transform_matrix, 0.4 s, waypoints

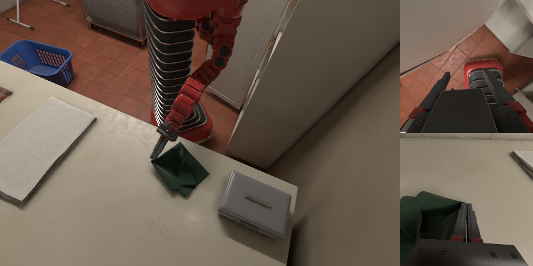R -396 -655 954, -65 -41 -64, -54 84 0, 2. L 407 169 745, 0 0 -100, 0 -100 0, 80. Camera -451 -1032 1750, 29 45 -84, 92 -38 12
right matrix: -0.543 -0.538 -0.645 -0.396 -0.347 0.843 -0.411 -0.655 0.765 0.001 -0.644 0.954; gripper: 0.002
left matrix: 1.000 0.000 -0.002 0.407 0.000 -1.000 0.002 0.169 -0.002 -0.002 -1.000 0.745; gripper: 0.080

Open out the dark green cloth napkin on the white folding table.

right matrix: -0.541 -0.539 -0.646 -0.451 -0.342 0.842 -0.417 -0.681 0.769 -0.004 -0.640 0.967; gripper: 0.003
left matrix: 1.000 0.000 -0.002 0.407 0.000 -1.000 0.001 0.168 -0.002 -0.001 -1.000 0.745
